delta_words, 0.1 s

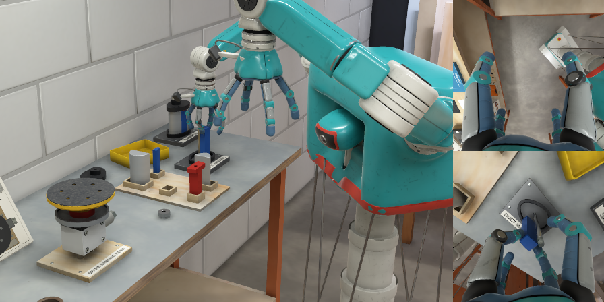R -57 679 1954, 0 100 0, 46 0 89, 20, tips 0 -18 124, 47 0 123, 0 16 125, -47 0 123. L 59 382 1165, 0 100 0, -28 0 96, 126, tips 0 73 123, 73 0 123, 0 -73 123, -73 0 123. Base. Camera 801, 0 36 93, 100 -1 0

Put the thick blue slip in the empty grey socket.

R down 1 tipaway 0 close 15t500510496i500500500m500486493r500500500 L right 0 B500500500
